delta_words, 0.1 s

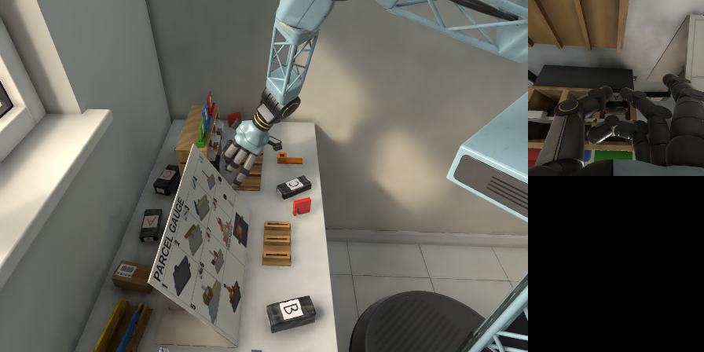R -112 725 877, -57 82 3, -4 0 -100, 12, tips 0 -18 176, 30 87 178, 0 17 178, -30 -25 119. Base. Camera 840, 0 67 74, 100 0 0

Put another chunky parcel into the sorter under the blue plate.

R right 14 up 6 near 1 tipright 1 close 1t500502499i500499500m500500500r500500500 B500500500
